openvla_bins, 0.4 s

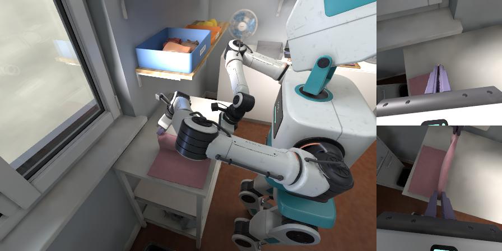R 95 78 840, -40 63 66, 17 -66 73, 12. L -137 31 900, -42 48 77, 43 -64 63, 5. Base. Camera 1545, -2 -75 -66

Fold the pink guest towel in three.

123 152 123 128 126 126 12 123 154 121 139 128 123 0 128 128 128
